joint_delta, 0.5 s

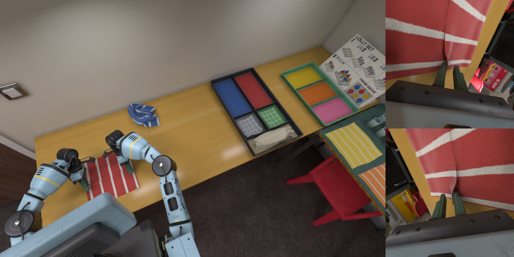R joints 129 12 -105 55 -53 110 -46, 534 -116 846, -61 0 -79, 79 0 -61, 18. L joints 128 12 -102 55 -54 111 -45, 533 114 847, -62 0 -79, -79 0 62, 18. Torso joints 295. Base. Camera 132 -271 1943, 41 -22 -89, -40 -91 4

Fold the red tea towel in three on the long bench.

R512474501435503537474503 L526469470432527525462503
